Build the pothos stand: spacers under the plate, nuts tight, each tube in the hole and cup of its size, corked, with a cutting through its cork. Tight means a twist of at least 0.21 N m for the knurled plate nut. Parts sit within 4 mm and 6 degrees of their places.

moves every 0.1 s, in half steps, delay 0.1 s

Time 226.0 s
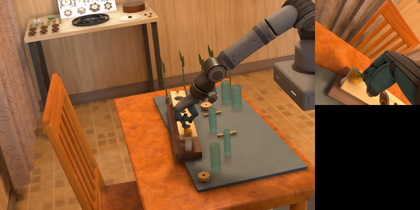C526 R503681575500600500400500509000t518537567i515536603m505537562e598597585

R499490494i500501500
Rt500501500i500502501
Ri500503501
hold
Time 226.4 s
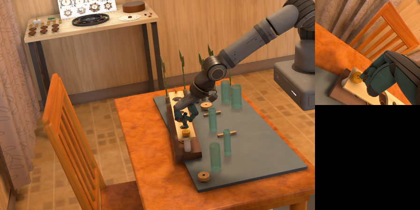C526 R503680574500600500400500509000t518536568i515536603m505537562e599597585

hold
Rt500501502i499504501m500500501
Rt499499514i498516504m500501508
Rt497485532i499534505m499511529
Rt494461534i500543501m498536540
Rt497458521i503537497m499548531
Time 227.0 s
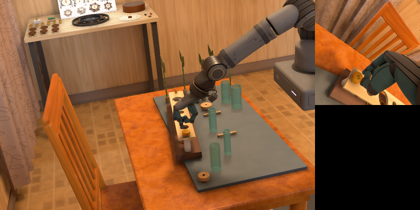C526 R503680574500600500400500509006t516531591i514558608m504541583e599597585

Rt499469505i504522496m500542513
Rt500484498i503511497
hold
hold
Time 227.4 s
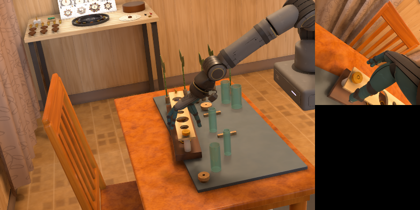C526 R503680574500600500400500509081t513492604i517586605m504588605e599597585

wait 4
R498498500500498500500t500501500i500501500m500499500
R498498500500492500500
R498498502500486500500
R499500504500478500500t500502501i500498501m500498500
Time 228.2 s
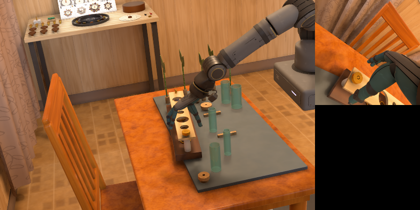C526 R503679574500600500400500508081t513491603i518588605m504589605e598596586

R499500504500470500500
R500502502500464500500t500503501i500496501m500497500
R500502502498458500500t500506501i500499500m500499500
R500500502498456500500t500510502i500498501m500498501
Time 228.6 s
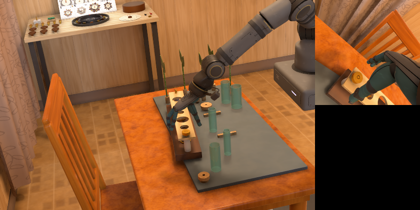C526 R503680574500600500400500492080t513493604i518585606m504586605e594591592

R498498502498454498500t500502500i500500499m500497500
R498498500500454498500t500501500i500503499m500498500
R498498500500454500500t500498499i500503499
R500498500500454500500t500502499i500497499m500495500
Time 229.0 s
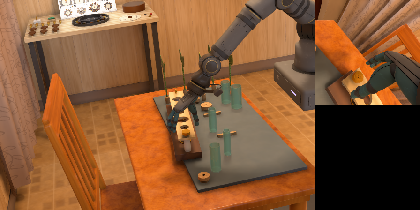C526 R503680574500600500406500465072t513498605i518582606m504584605e586586605

R500498500498454500500
R498498500498454498500t500503500i500496500m500495500
R498500500498452498500m500499500
R498500500498452498500t500507501i500496501m500498500
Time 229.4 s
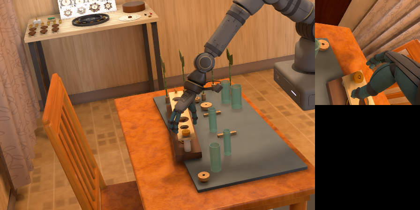C526 R503680574500600500419500441066t513500604i517579605m504579605e579585618

R500502502498454500500t500503500i500495500m500496500e472522543
R500502502500454500500t500503500i500499500m500499500e476524533
R498502500500454500500t500499499m500498500e477526527
R498502500500454500500t500503500i500497500m500495500e475532526
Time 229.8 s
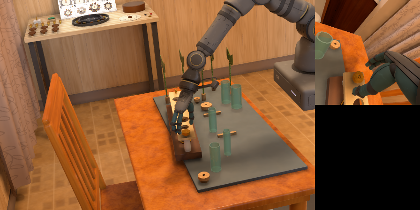C526 R503680574500600500439500421058t513505605i517575606m504576605e574589626

R498502500498454500500t500503500i500497500e478532521
R500502500498454498500t500504500i500497500m500495500e478534515
R500504500500456498500t500503500i500497500e480536510
R500506502500456500500t500503500i500497500m500497500e481538506
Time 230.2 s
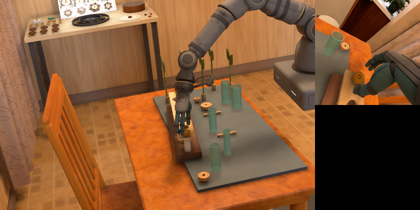C526 R503681573500600500463499407052t513507605i517574606m504571605e570594630

R502510502500458500500i500497500
R502510502500460500500t500503500i500496500m500497500
R502510500500466500500
R500510500500474500500t500503500i500499500
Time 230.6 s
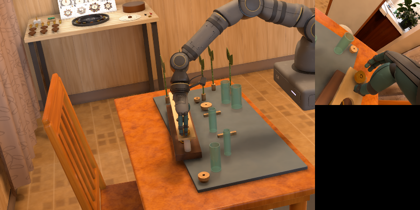C526 R503682573500600500488500401046t513510605i517570606m504568605e567601630

R500508500500482500500t500501500i500498500
R500504500500488500500t500503500i500498500m500499500
R500502500t500499500m499500500
Rt500499500
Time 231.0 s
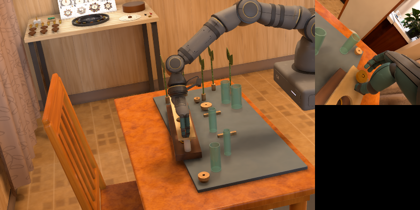C526 R503684573500600500502500400041t513513605i517567606m504567605e565606629

R500500502
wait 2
R500500502t500501500m501499500
R500504502t500502500i500498500m501498500
R502506502t500504500i500497500
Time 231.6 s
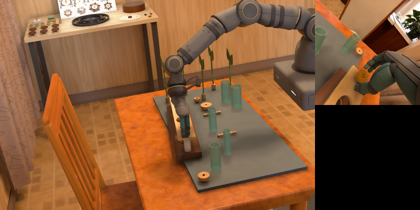C526 R503684573500600500503500400042t513512605i517566606m503567605e565606629

R502506502t500502500m500498500
R502504502t500503500i500497500
R500504502t499500500i501500500
hold
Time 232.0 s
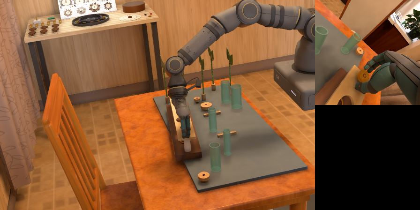C526 R503685573500600500503500400036t513515605i517563606m504564605e565607629

Ri500501500
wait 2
Rt500506500i500494500m500495500
hold
Ri500493500m500495500
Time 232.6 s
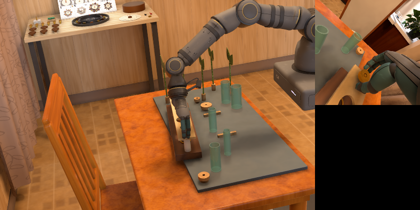C526 R503686573500600500502500400034t512516605i518562606m504563605e565607629

Rt500505500i500493500m500495500
Rt500505500i500493500m500495500
Rt501500500i500498499m500495500
Ri500499499m500495500
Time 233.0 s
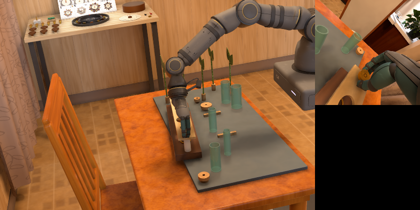C526 R503685573500600500502500400023t512521605i518556606m504556605e565607629

Rt501505499i500494499m500499500
Rt501510498i500491498m500499499
Rt501512498i499490498m500498499
Rm500498499
Rt501510498
Rm500497499
R500498502500504500500i500490497
R500498502500512500500t501510497
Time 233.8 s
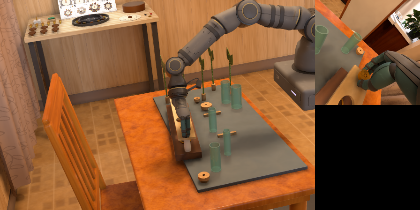C526 R503685573500600500503500400021t512522605i518555606m504555605e565607629

R500500502500522500500
R500500502500532500500t502511497
R500498502500540500500i499490497
R500498502500544500500t503512497
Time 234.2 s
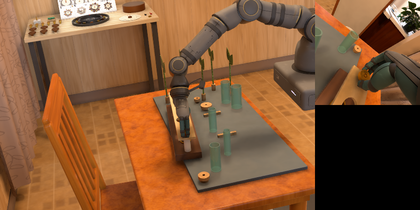C526 R503686573500600500489500401020t511522604i518555606m503554605e566604630

R498498502500546500500t503513497i499489497m500496498
R498498502500548500500
R500498502500548500500
R500498502500548500500m500497499
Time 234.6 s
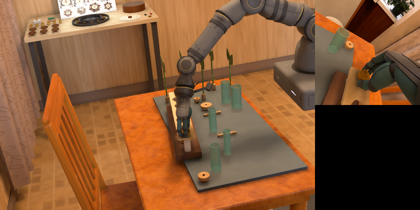C526 R503686573500600500462500408020t512522605i518555606m503554605e568598630

R500498502500546500500
R500498502500546500500
R500498502500546500500
R500498502500546500500
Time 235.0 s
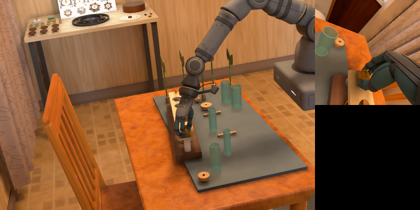C526 R503686573500600500438500422020t512522605i518555606m503554605e572592627

R500498502500546500500
R500498502500546500500
R500498502500548500500
R502500502500548500500
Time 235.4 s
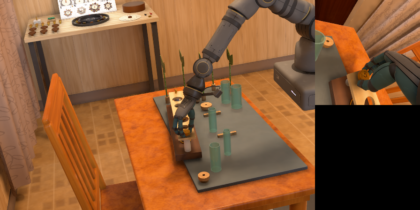C526 R503686573500600499418500442020t512522605i518555606m503554605e576589619

R502500502502548500500
R502500502502546500500
R500500500502546500500
R500502500500546502500
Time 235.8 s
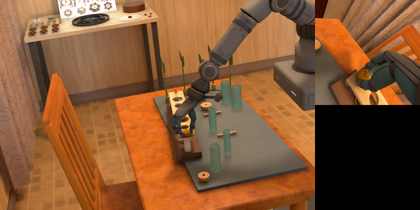C526 R503686573500600499405500467020t512522605i518555606m503554605e583588605

R500502500502546502500
R500500500502546502500
R498500500502546500500
R498500500500548500500
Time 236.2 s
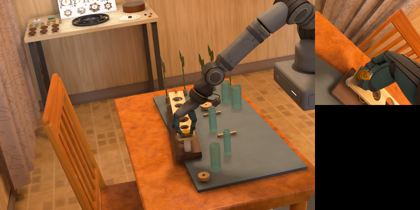C526 R503686573500600500400500495020t511522605i518555606m503554605e593595590

R500500500500548500500
R500500500500548500500t504513497
R500500500502546500500
R500500500502546500500
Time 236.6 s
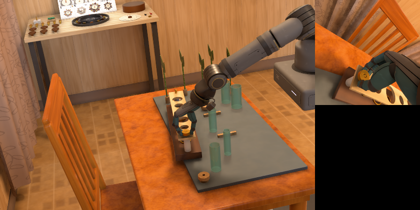C526 R503685573500600499403500523020t511521605i518554606m503554605e600605581

R500500500502546500500
R500500500500548500500
R498500502500548500500
R498500502500548500500
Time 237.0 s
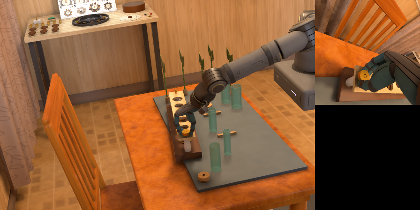C526 R503685573499600500413500549020t511521605i518554606m503554605e601615577

R498500502502546500500
R500500502502544500500
R500500502500540498500
R500500500500532498500
